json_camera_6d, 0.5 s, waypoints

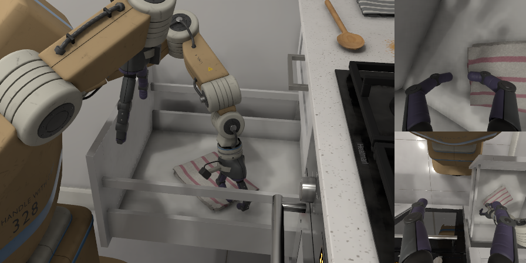R -113 -34 804, -11 82 56, 15 -54 83, 126, tips 0 -74 146, 0 74 147. L 96 188 1158, 11 90 42, -53 -31 79, 26, tips 0 21 130, 0 -21 131. Camera 1245, 0 -84 -55
{"right": {"position": [-0.113, -0.034, 0.804], "rotation": [-0.982, -0.177, 0.060, 0.148, -0.542, 0.827], "gripper": 0.126, "thumb": [0.000, -0.074, 0.146], "index": [0.000, 0.074, 0.147]}, "left": {"position": [0.096, 0.188, 1.158], "rotation": [-0.842, 0.309, -0.442, -0.528, -0.308, 0.792], "gripper": 0.026, "thumb": [0.000, 0.021, 0.130], "index": [0.000, -0.021, 0.131]}}

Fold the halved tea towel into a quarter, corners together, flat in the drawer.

{"right": {"position": [-0.113, -0.035, 0.803], "rotation": [-0.982, -0.177, 0.060, 0.148, -0.542, 0.827], "gripper": 0.126, "thumb": [0.000, -0.074, 0.146], "index": [0.000, 0.074, 0.147]}, "left": {"position": [0.059, 0.189, 1.138], "rotation": [-0.853, 0.211, -0.477, -0.522, -0.322, 0.790], "gripper": 0.026, "thumb": [0.000, 0.021, 0.130], "index": [0.000, -0.021, 0.130]}}
